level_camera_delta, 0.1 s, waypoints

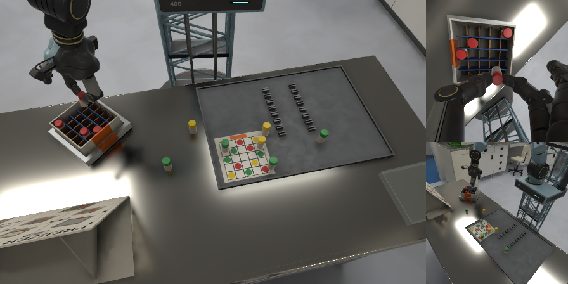R -348 580 493, -24 97 -1, -78 -18 60, 14, tips 0 -19 175, 30 94 176, 0 18 177, -30 95 176. Camera 1583, 0 86 51, 100 0 0

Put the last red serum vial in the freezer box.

R494506499500500501486t500522490i500500500m500468484r500500500
